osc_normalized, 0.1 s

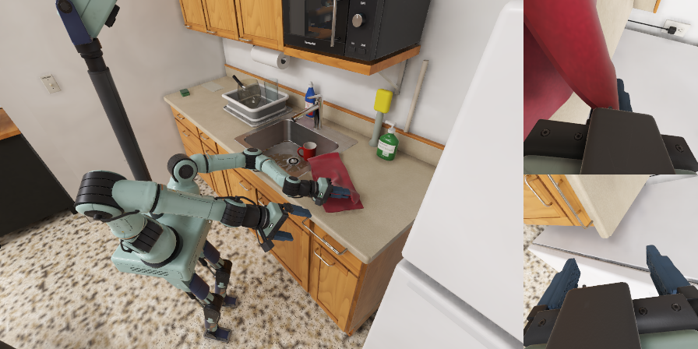R 477 -109 1070, 74 34 -57, 52 24 82, 94. L 655 163 955, 95 16 -27, 26 5 96, 8. Camera 510 -637 1706, -18 76 -63, 98 15 -10

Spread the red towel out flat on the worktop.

[0.000, 0.000, 0.000, 0.000, 0.000, 0.000, -0.99, 0.057, 0.012, 0.036, 0.012, -0.040, -0.001, 1.00]
